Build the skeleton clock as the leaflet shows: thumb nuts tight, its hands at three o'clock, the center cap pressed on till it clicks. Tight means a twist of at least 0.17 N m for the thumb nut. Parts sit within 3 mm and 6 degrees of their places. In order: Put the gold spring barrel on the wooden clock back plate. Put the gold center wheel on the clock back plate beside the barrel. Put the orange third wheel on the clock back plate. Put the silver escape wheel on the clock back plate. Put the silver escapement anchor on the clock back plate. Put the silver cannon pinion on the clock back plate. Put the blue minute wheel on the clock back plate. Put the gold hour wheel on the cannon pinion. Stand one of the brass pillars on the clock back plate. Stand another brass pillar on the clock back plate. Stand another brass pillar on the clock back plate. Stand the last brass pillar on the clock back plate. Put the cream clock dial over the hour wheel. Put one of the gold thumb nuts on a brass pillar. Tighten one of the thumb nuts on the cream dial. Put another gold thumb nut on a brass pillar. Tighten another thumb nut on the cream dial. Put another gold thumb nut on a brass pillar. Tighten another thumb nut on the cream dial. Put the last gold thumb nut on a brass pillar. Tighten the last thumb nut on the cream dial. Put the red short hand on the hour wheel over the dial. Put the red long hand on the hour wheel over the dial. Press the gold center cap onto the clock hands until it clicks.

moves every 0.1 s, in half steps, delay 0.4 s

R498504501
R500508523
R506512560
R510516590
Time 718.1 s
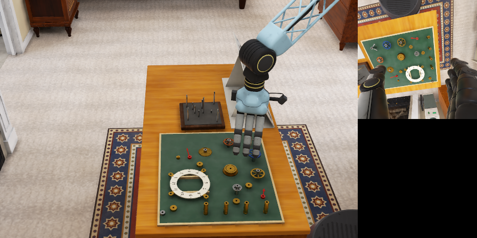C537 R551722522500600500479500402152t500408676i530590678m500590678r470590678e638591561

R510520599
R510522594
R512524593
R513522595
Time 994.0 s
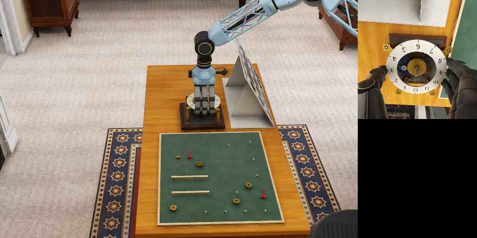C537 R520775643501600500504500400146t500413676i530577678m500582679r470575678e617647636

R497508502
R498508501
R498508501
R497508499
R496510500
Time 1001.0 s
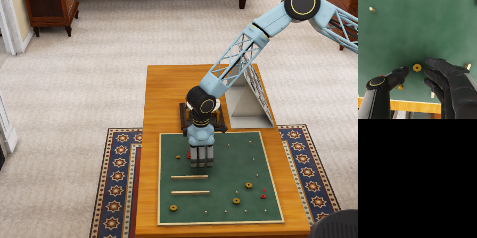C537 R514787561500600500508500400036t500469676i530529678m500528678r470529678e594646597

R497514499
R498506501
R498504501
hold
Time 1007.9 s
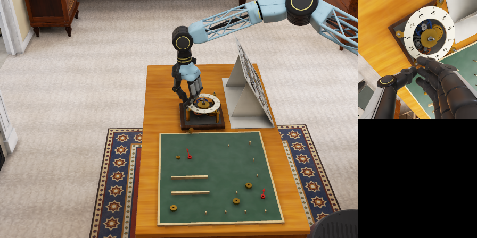C537 R503764630508599494588490454000t500489676i530506678m500510678r470506678e607663633

R504502453508500509500t500489501i500514501m500508500r500514501e525446503
R505502446508500509500t500488501i500515501m500510500r500515501e525444499
R504508449507500508500t500498501i500503501m500500501r500503501e519452496
R501514451t500499500i500501500m500500501r500501500
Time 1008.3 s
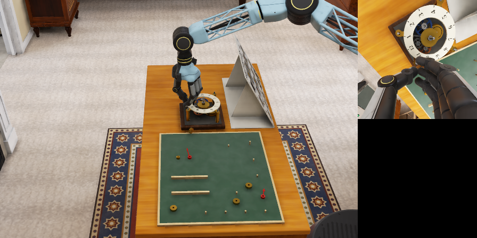C537 R503765627505600496588494454000t500489675i530507677m500512678r470508677e608661633

R500520453t500497500i500503500m500502500r500503500
R499524456500500500500t500492500i500508500m500508499r500508500
R501528462t500498500i500502500m500502499r500502500
R501532474t500497500i500503500m500503500r500503500
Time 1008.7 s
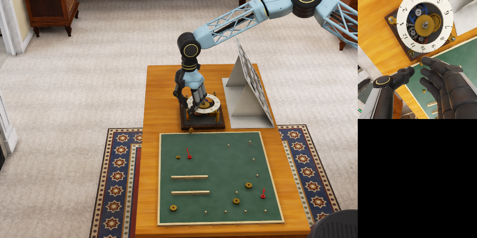C537 R505765618501600500589500453010t500482676i530516678m500516679r470516678e609655631

R500536488t500495500i500505500m500505500r500505500
R501538497t500491500i500509500m500509500r500509500
R499530498t500489500i500511500m500511500r500510500
R497518499t500488500i500511500m500511500r500511500
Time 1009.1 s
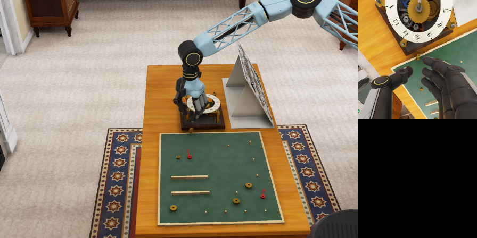C537 R505770610500600500589500453020t500478676i530520678m500521678r470521678e607655629

Rt500488500i500511500m500511500r500511500
Rt500490500i500509500m500509500r500509500
hold
hold
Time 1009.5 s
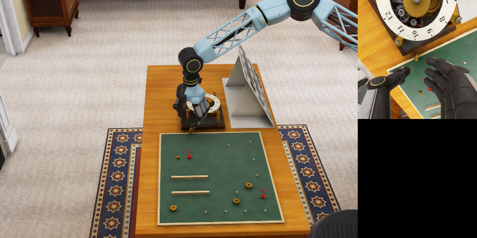C537 R506775609501600500589500453042t500467676i530532678m500532678r470532678e606657629

Rr500502500
Rt500492502i500512502m500507502r500512502
Rt500478505i500536501m500523504r500536501
Rt500460502i500564491m500537502r500564491
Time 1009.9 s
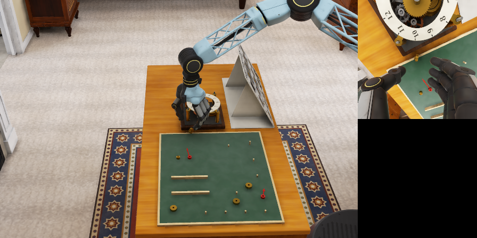C537 R506775610500600500589500453060t500458676i530541678m500540678r470540678e606657629

Rt500460499i500562483m500536499r500562483
Rt500470495m500528496
Rt500485496i500519487r500519487
Rt500492497i500513490r500513490
hold
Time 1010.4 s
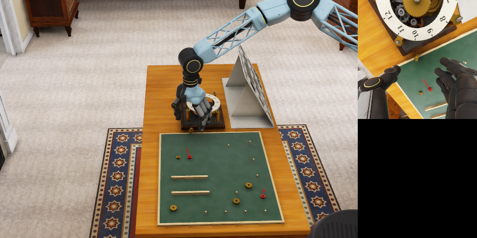C537 R506775609501600500589500453129t500423680i530601673m500576681r470601673e606657629

Rt500500499m500499500
Rt500505500m500495500
R498506501t500508500m500492500
Rt500510500m500490500
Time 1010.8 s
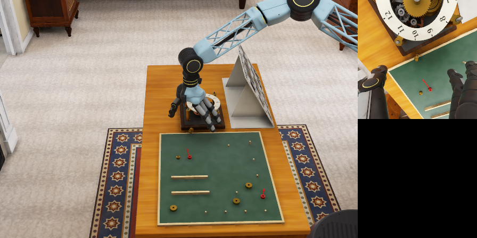C537 R505775610501600500589500453152t500408676i530624658m500590678r470624658e606657629

Rt500510499m500490499
Rt500509499m500490499
Rt500507500m500490500
Rt500506500m500490500
Rt500507500m500489500
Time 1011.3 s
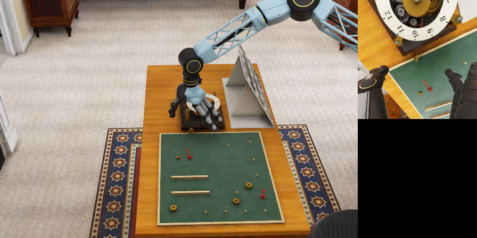C537 R506776610501600500589500453138t500418676i530625657m500579679r470625657e606657629

Rt500507500m500489500
Rt500508500m500489500
Rt500508500m500489500
Rt500509500m500495500
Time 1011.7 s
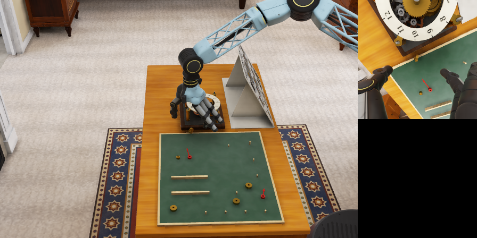C537 R506776610500600500589500453117t500427676i530625657m500566678r470625657e606657629

Rt500509500m500496500
Rt500509500
Rt500500499m500499500
Rt500500499i500498501m500493500r500498501
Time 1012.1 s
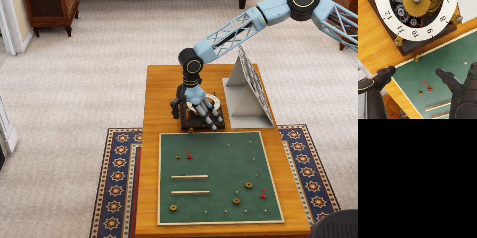C537 R506776610500600500589500453095t500435676i530625657m500553678r470625657e606657629

Rt500499500i500499500m500499500r500499500
Rt500503500i500501499r500501499
Rt500505500
Rt500505500
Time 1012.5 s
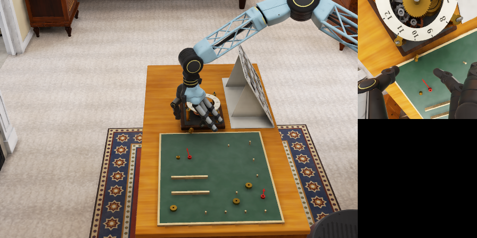C537 R506776610500600500589500453086t500442676i530625657m500551678r470625657e606657629

R496504500t500502500i500503497m500498500r500499501
R496506500t500504500i500499500m500493499r500495504
Rt500502500i500503497m500501500r500499500
R497508502r500501499
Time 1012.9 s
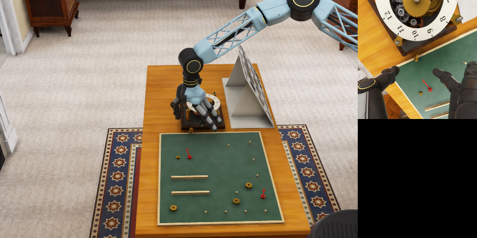C537 R506776610500600500589500453082t500444676i530622659m500550678r470625656e606657629

R498506504i500505496
Ri500505496
R498506501
hold
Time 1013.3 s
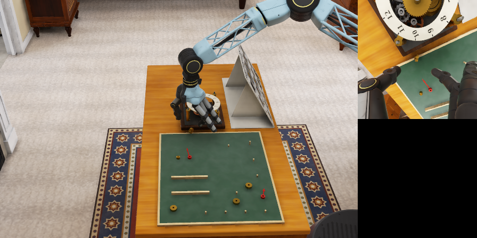C537 R505776610501600500589500453079t500447676i530621661m500549678r470623658e606658629

R497506502
R497506502
hold
R498506501t500502500i500501499m500498500
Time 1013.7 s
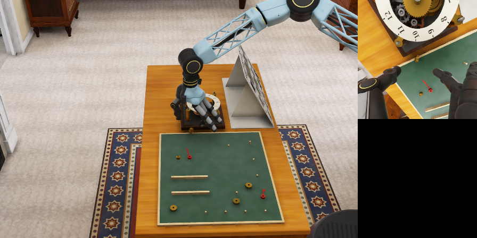C537 R505776610500600500589500453080t500447676i530624658m500550678r470625657e606658629

R499506503t500505500m500495500
R500508504t500509500m500491500
R500510504501502502500t500511500i500502498m500489500
R498510504t500512500m500489500
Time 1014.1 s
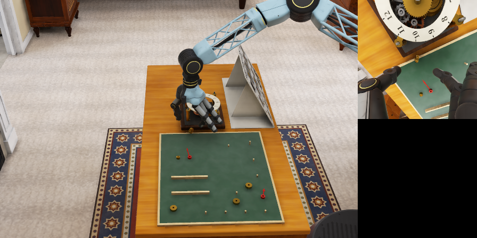C537 R505777610501600500589500453080t500447676i530623658m500550678r470625657e606658629

R498510504t500512500m500489500
R498510504500502500500t500512500m500489500
R499510505t500502499i500502498m500496499r500499501
R499508505501502502500t500505499i500499501m500491498r500494505
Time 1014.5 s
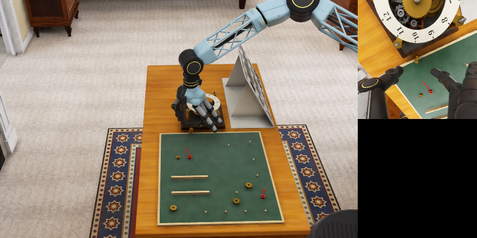C537 R506778611500600501588501453058t500457676i530622659m500539678r470625657e606658629

R499508505501502502500t500502500i500503497m500498500r500501500
R499510505t500506501m500497501
R499514505t500504501m500497501
R499518505t500504500i500503497m500496500r500501499
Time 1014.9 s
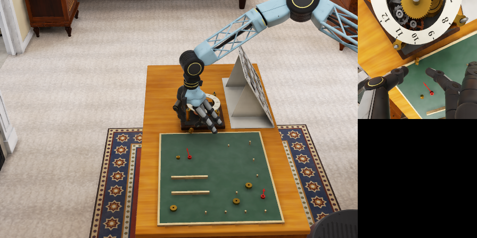C537 R506779611500600501588501452041t500465675i530622660m500530678r470624657e606658630

R498520504t500505500m500496500
R498520504t500503499i500503498m500496499r500499501
R498520504t500501500i500504497m500499500r500501500
R499516505t500501500
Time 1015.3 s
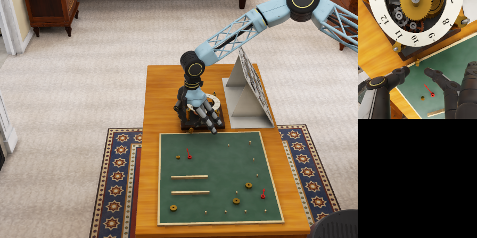C537 R506781612499600501587502451031t500471676i530621660m500525678r470625657e606659630

R498512504t500503499i500500499m500496499r500497502
Rt500501500i500500499m500500501r500499501
Rt500501500m500498500
Ri500503497m500502501r500505496
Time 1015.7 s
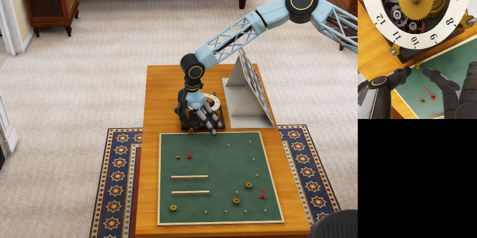C537 R506784613499600501587502451026t500473676i530624658m500522678r470626656e605661630

Ri500503497m500501500r500502498
R499508498i500503497
R498514497i500506495r500502498e510494508
R498520497
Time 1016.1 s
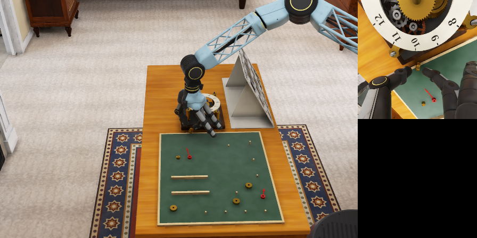C537 R506785613499600501587502451023t500475675i530619662m500521678r470623658e605661630

R496520498i500507493
R497520499i500503497
R497520499i500502498
R497522499
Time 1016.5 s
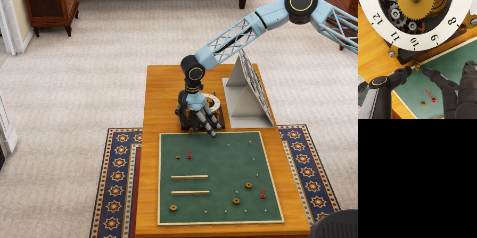C537 R506786613499600501587502451024t500475675i530620661m500522678r470622659e605663631

R497520499i500504496
R497516499
R497510499
Ri500503497
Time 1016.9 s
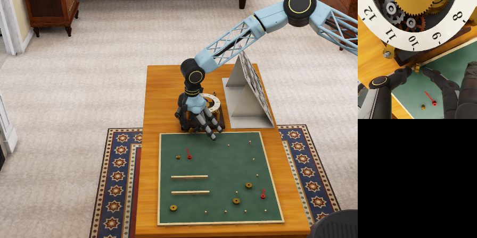C537 R506790613499600501587502451024t500475675i530622659m500522678r470623659e604665631

Ri500503497
hold
Rt500501500m500498500r500502498
R498504504
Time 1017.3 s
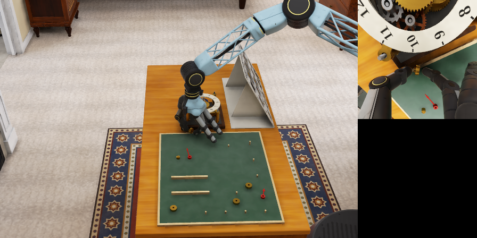C537 R506791612499600501587502451024t500475675i530622660m500522678r470623659e604665631

Rt500503499i500502498m500494498r500500499
Rt500502500i500504497m500499500r500502498
R498504501i500503497m500497499
Rt500499501i500504496m500502501
Rt500500501i500502498r500505496
hold
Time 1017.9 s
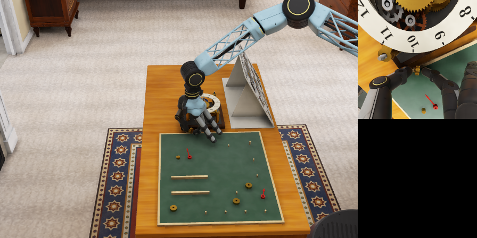C537 R506791613499600501587502451019t500476675i530620661m500519677r470620661e604666631

Rt500503500m500497500r500503497
Rt500505500m500495500
Rt500505500
Rt500505500m500495500
